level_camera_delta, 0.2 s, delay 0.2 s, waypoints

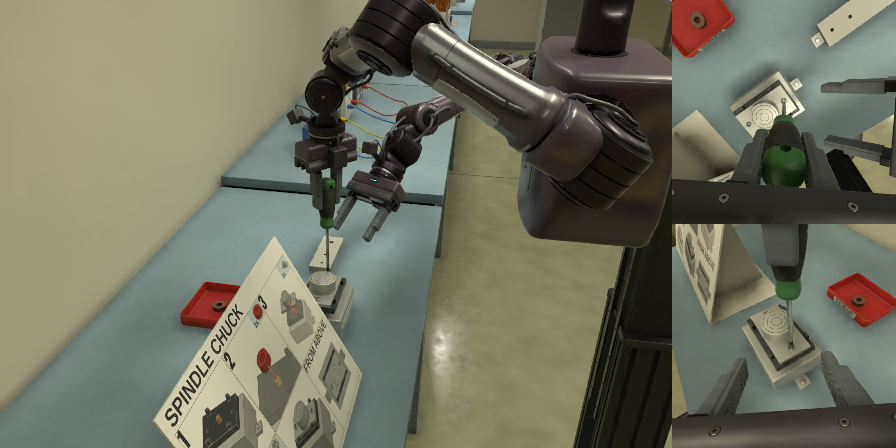R 34 579 1121, -51 62 -60, -77 0 64, 70. L -18 492 1077, 0 100 0, 79 0 61, 31. Base. Camera 741, 0 45 89, 100 0 0

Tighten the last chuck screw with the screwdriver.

R500500500500500500500 L498500498500390500469 B500500500
